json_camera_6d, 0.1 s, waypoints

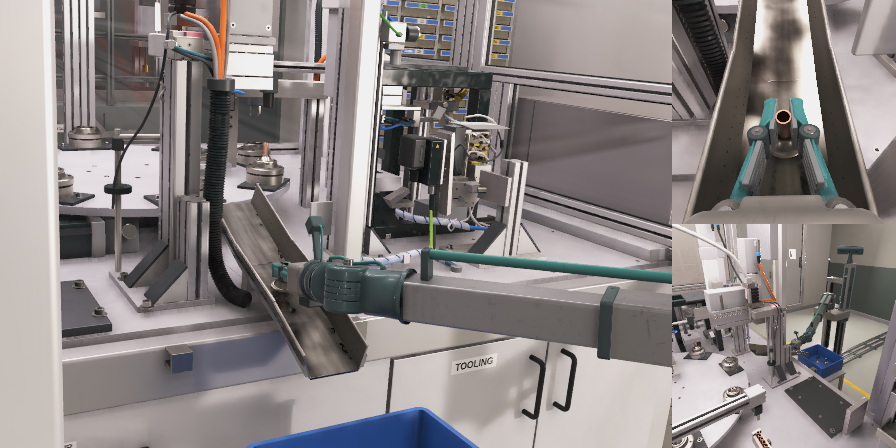R -95 83 1370, -49 -7 87, 87 -6 49, 10. Base. Camera 492, 7 -97 -24
{"arm": {"position": [-0.095, 0.083, 1.370], "rotation": [-0.016, -0.996, -0.093, 0.870, -0.060, 0.489], "gripper": 0.010}, "base": [0.000, 0.000, 0.000]}

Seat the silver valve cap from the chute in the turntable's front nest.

{"arm": {"position": [-0.082, 0.053, 1.340], "rotation": [-0.016, -0.996, -0.093, 0.870, -0.060, 0.489], "gripper": 0.007}, "base": [0.000, 0.000, 0.000]}
